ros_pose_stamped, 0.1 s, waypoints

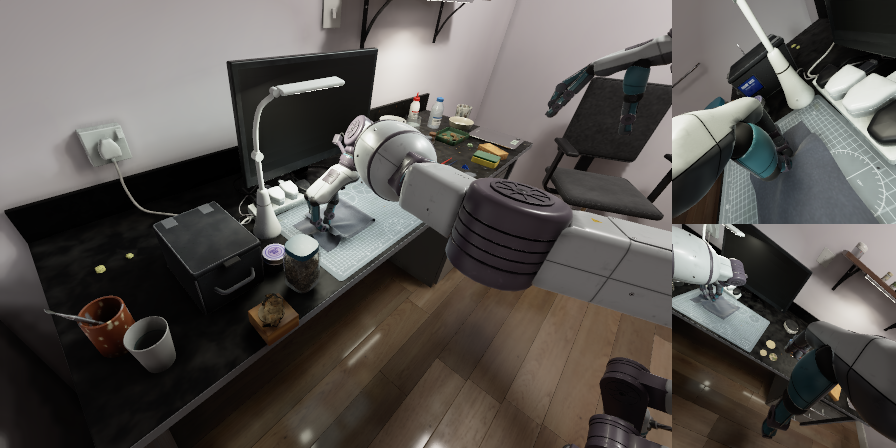R 570 -109 336, 0 0 -100, 100 0 0, 119, tips 21 -14 152, 30 130 154, 6 130 155. L 963 326 22, -1 0 -100, -4 -100 0, 0, tips 21 -44 152, 30 -60 154, 6 -58 153. Camera 498 785 530, 53 -59 -61, -71 -70 6
right_pose: {position: {x: 0.5700, y: -0.1088, z: 0.3359}, orientation: {x: 0.707, y: 0.707, z: 0.000, w: 0.000}}
right_gripper: {position: 0.1190}
right_thumb: {thumb_x: 0.0213, thumb_y: -0.0136, thumb_z: 0.1519}
right_index: {index_x: 0.0299, index_y: 0.1296, index_z: 0.1536}
right_middle: {middle_x: 0.0057, middle_y: 0.1302, middle_z: 0.1545}
left_pose: {position: {x: 0.9630, y: 0.3265, z: 0.0222}, orientation: {x: 1.000, y: -0.018, z: -0.004, w: 0.002}}
left_gripper: {position: 0.0000}
left_thumb: {thumb_x: 0.0205, thumb_y: -0.0441, thumb_z: 0.1525}
left_index: {index_x: 0.0298, index_y: -0.0597, index_z: 0.1536}
left_middle: {middle_x: 0.0060, middle_y: -0.0583, middle_z: 0.1532}

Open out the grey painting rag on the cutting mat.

right_pose: {position: {x: 0.5704, y: -0.1088, z: 0.3356}, orientation: {x: 0.707, y: 0.707, z: 0.000, w: 0.000}}
left_pose: {position: {x: 0.9631, y: 0.3143, z: 0.0399}, orientation: {x: 1.000, y: -0.018, z: 0.000, w: 0.000}}
left_thumb: {thumb_x: 0.0241, thumb_y: -0.0662, thumb_z: 0.1444}
left_index: {index_x: 0.0287, index_y: -0.0473, index_z: 0.1475}
left_middle: {middle_x: 0.0066, middle_y: -0.0531, middle_z: 0.1506}
